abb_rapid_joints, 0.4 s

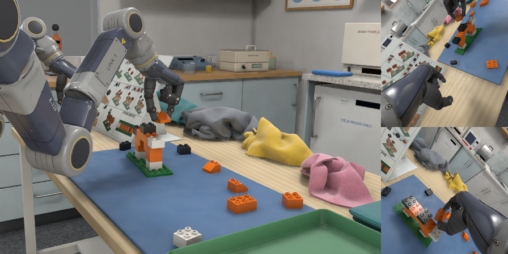R joints -44 46 7 88 -21 -98 17, 504 85 143, 1 1 -100, 98 20 1, 16, tips 15 25 124, 15 67 126, 6 45 63, -10 43 56, -22 42 51. L joints 70 34 -24 107 57 -114 -42, 378 391 122, 0 -1 -100, -86 51 -1, 25, tips 15 -19 124, 15 -75 125, 6 -44 74, -10 -40 66, -21 -39 59. Torso joints 533. Base. Camera 44 -829 338, 50 84 -22, 86 -51 2
T_ROB_R: MoveAbsJ [-44.4,45.6,7.3,88.3,-20.9,-97.7,16.9], vmax, fine, tool0;
T_ROB_R: g_MoveTo 15.9;
T_ROB_R: Set_thumb [14.6,24.8,124.3];
T_ROB_R: Set_index [15.1,66.7,125.6];
T_ROB_R: Set_middle [6.3,44.7,62.6];
T_ROB_R: Set_ring [-10.4,42.5,55.7];
T_ROB_R: Set_little [-22.0,42.3,50.7];
T_ROB_L: MoveAbsJ [69.9,34.5,-23.9,107.2,57.2,-114.5,-42.4], vmax, fine, tool0;
T_ROB_L: g_MoveTo 25.4;
T_ROB_L: Set_thumb [15.0,-18.8,124.4];
T_ROB_L: Set_index [15.4,-74.7,125.0];
T_ROB_L: Set_middle [6.0,-43.6,74.0];
T_ROB_L: Set_ring [-10.0,-40.5,66.0];
T_ROB_L: Set_little [-21.4,-39.0,59.2];
Set_torso [533.4];
Set_base [0.0,0.0,0.0];

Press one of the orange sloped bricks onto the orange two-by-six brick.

T_ROB_R: MoveAbsJ [-48.3,45.7,6.5,87.1,-31.3,-101.7,31.2], vmax, fine, tool0;
T_ROB_R: g_MoveTo 0.9;
T_ROB_R: Set_thumb [15.0,34.4,122.4];
T_ROB_R: Set_index [15.8,58.3,123.6];
T_ROB_R: Set_middle [6.3,44.7,62.5];
T_ROB_R: Set_ring [-10.6,42.8,55.5];
T_ROB_R: Set_little [-21.6,42.3,50.6];
T_ROB_L: MoveAbsJ [70.0,34.3,-24.0,107.2,57.1,-114.4,-42.5], vmax, fine, tool0;
T_ROB_L: g_MoveTo 25.3;
T_ROB_L: Set_thumb [15.6,-18.7,124.4];
T_ROB_L: Set_index [15.3,-74.6,125.0];
T_ROB_L: Set_middle [5.8,-43.8,73.8];
T_ROB_L: Set_ring [-10.0,-40.3,65.7];
T_ROB_L: Set_little [-21.2,-39.1,59.3];
Set_base [0.1,0.0,0.0];
